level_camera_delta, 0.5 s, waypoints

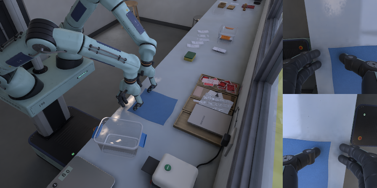R -68 747 732, -6 100 3, -87 -7 50, 44, tips 0 -34 176, 15 32 178, -15 32 178. L 14 747 882, -6 100 4, 86 7 -50, 44, tips 0 34 176, 15 -32 178, -15 -32 178. Camera 773, 0 67 74, 100 0 0

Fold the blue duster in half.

R434502537498500497501t500500500i500500500m500500500 L438502536498500497501t500501500i500500500m500500500
